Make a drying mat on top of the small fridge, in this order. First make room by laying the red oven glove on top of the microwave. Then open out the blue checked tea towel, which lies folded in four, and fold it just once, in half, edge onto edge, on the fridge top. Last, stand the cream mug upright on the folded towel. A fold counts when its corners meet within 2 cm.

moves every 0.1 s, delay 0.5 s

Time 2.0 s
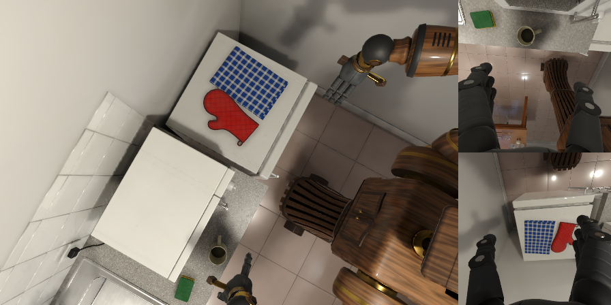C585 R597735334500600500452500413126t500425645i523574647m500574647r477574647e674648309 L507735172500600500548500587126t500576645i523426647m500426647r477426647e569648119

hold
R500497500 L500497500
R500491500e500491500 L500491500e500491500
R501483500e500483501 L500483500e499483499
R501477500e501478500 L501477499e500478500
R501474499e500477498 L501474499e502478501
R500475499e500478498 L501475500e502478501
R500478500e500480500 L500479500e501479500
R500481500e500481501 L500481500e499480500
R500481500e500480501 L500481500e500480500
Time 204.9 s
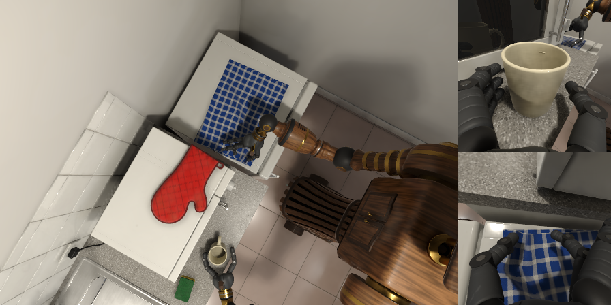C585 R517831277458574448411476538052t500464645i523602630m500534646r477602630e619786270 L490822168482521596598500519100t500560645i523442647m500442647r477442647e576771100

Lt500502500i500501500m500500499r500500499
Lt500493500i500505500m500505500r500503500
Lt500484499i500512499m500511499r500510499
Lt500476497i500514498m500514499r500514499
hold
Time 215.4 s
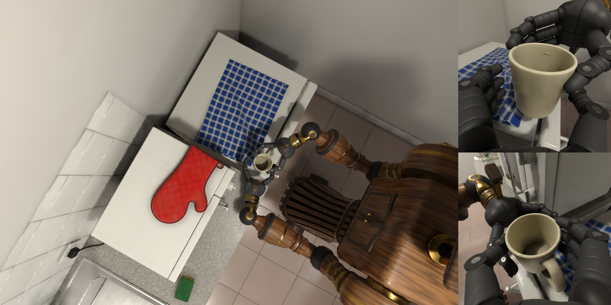C585 R539804269422537449446500584071t500454645i523542646m500543647r477542647e658797257 L536813266525520595597500474100t500560645i523442646m500443646r477442647e596796169

R501503547500505500500 L502496472500499500500
R500504548500506500500 L503495472
R499505547500507500500 L504493471500499500500
R497506547500507500500 L504492472
R496507547500507500500 L505491473500499500500
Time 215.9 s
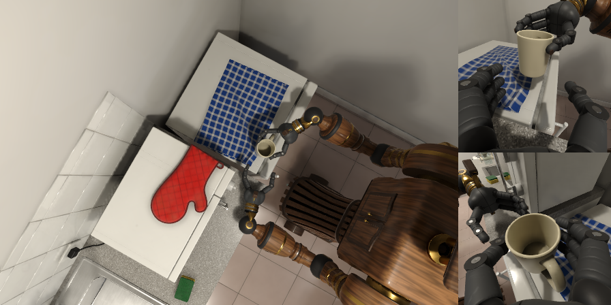C585 R542804286422537450446500584071t500454645i523541646m500543647r477542647e663795277 L535813256525521595597500474100t500560645i523442646m500443646r477442647e596797159

R494508547501507500500 L505492478
R493509546501507500500 L504495485501499500500
R492510545500507500500 L502497493
R491513545500507500500
R491517542500506500500
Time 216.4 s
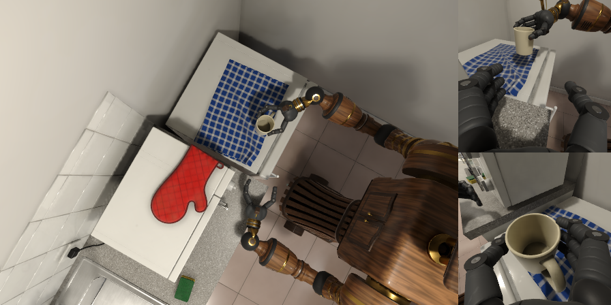C585 R542807313417537458455500589071t500454645i523541646m500543647r477542647e664790295 L537810240524521595597500476100t500560645i523442646m500442646r477442647e597796142

R493520536501504499500
R497519524501502499500
R499515512
R501511505
R501507503
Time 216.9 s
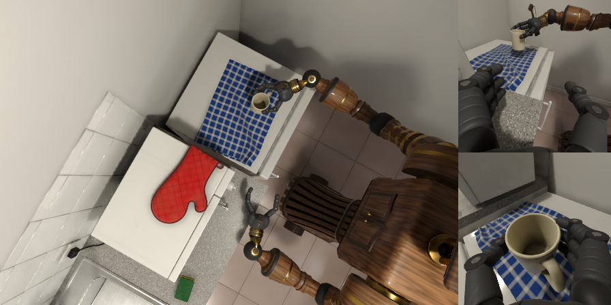C585 R537813339412537469467500594071t500454645i523541646m500543647r477542647e657784306 L538808233522521595597500477100t500560645i523442646m500442646r477442647e598794133

hold
R500500500
hold
hold
hold
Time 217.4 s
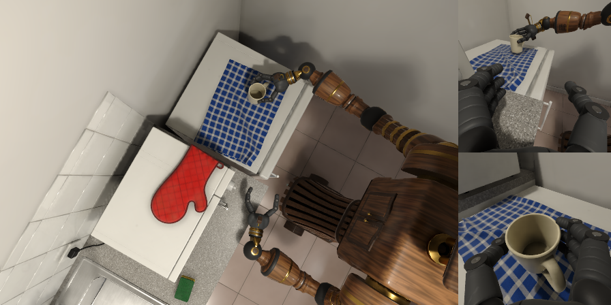C585 R536824352411537472470500595071t500454645i523541646m500543647r477542647e647781310 L538808233522521595597500477100t500560645i523442646m500442646r477442647e598794133

R501501500
R501503500
R500503500
R500503500
R500503500
R500503499
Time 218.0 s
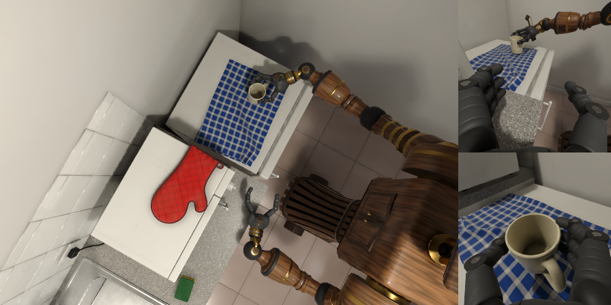C585 R535824352411537473470500596071t500454645i523541646m500543647r477542647e646780310 L538808233522521595597500477100t500560645i523442646m500442646r477442647e598794133

R501503499
R501504500
R501505500
R501507499
R500500500500500500500
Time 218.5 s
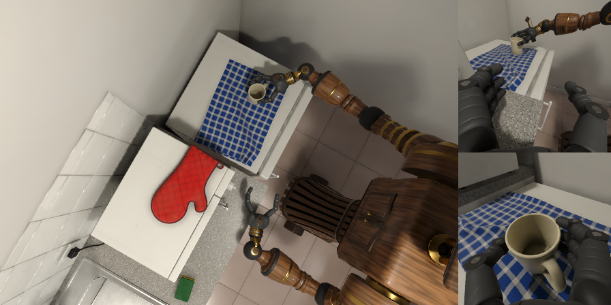C585 R535827352411537473470500596071t500454645i523541646m500543647r477542647e645780310 L538808233522521595597500477100t500560645i523442646m500442646r477442647e598794133

hold
hold
hold
hold
hold
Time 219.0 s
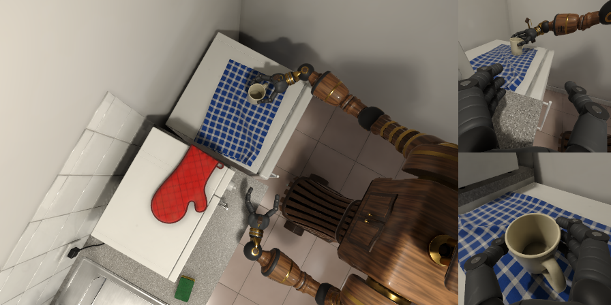C585 R535827352411537473470500596071t500454645i523542646m500543647r477542646e644780310 L538808233522520595597500477100t500560645i523442646m500442646r477442647e598794133

R501501499500500499500t500522498i500488499m500490499r500487499
Rt500509500i500495500m500496500r500495500
Rt500499500i500501500m500501500r500501500
Rt500498500i500502500m500502500r500502500
Rt500497500i500503500m500503500r500503500
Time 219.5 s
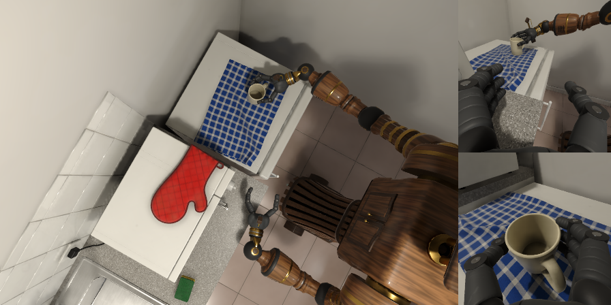C585 R535827352411537473470500596071t500453645i523541646m500543647r477542646e645780310 L538808233522521595597500477100t500560645i523442646m500442646r477442647e598794133

Rt500496500i500503500m500504500r500504500
Rt500490500i500512500m500510500r500511500
R500498500t500484500i500518500m500516500r500516500
R506493502501501500500t500487500i500515500
R514487505t500492500
R521479507500500500500
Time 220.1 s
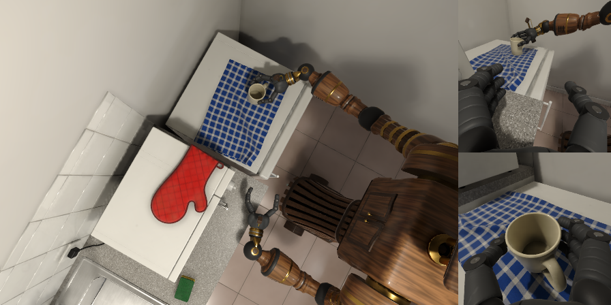C585 R536828352411538473470500596077t500451645i523545647m500546647r477545647e645780310 L538808233522521595597500477100t500560645i523442646m500442646r477442647e598794133

R525472508
R525468507
R522466506
R517471505
R511479503
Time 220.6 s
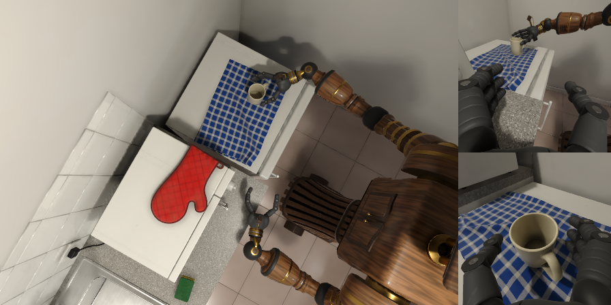C585 R541822354411538474471500596107t500437645i523562647m500562647r477561647e653781311 L538808233522521595597500477100t500560645i523442646m500442646r477442647e598794133

R506488501
R502496500
hold
hold
hold
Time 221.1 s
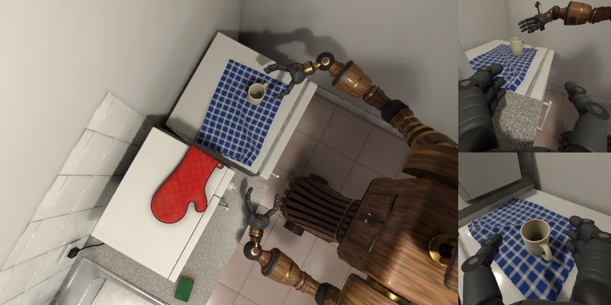C585 R551807357411538474471500596108t500436645i523562647m500562647r477561647e667777316 L538808233522521595597500477100t500560645i523442646m500442646r477442647e598794133

hold
hold
hold
hold
hold
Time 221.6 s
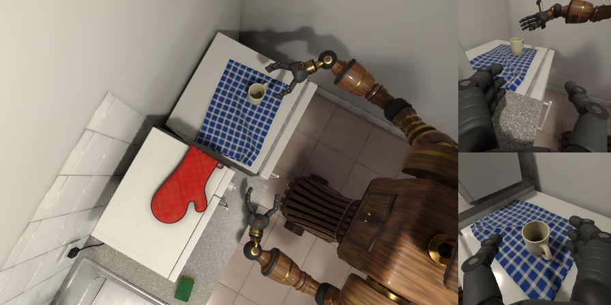C585 R552805357411538473471500596108t500436645i523562647m500562647r477562647e669776317 L538808233522521595597500477100t500560645i523442646m500442646r477442647e598794133

hold
hold
hold
hold
hold
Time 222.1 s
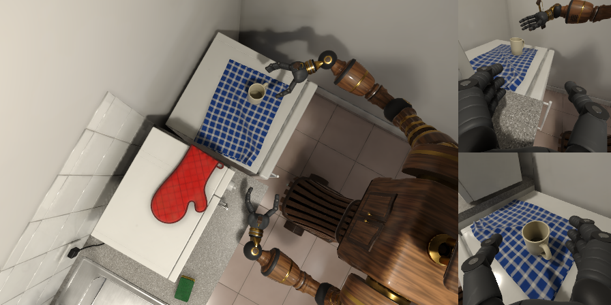C585 R552806357411538473471500596108t500436645i523562647m500562647r477562647e669776317 L538808233522521595597500477100t500560645i523442646m500442646r477442647e598794133

done
